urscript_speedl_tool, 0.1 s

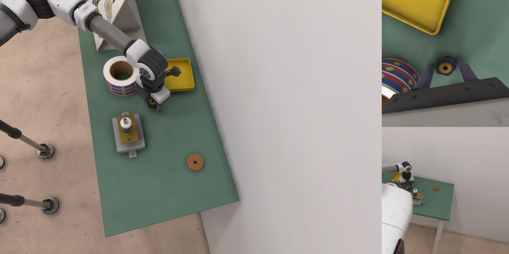R -21 788 391, 0 100 0, 73 0 -68, 60. Camera 805, 14 92 35, 99 -15 0

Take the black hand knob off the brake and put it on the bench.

speedl(in_tool([0.000, 0.000, -0.009, 0.00, 0.00, 0.00]), a=5)
rq_move(110)
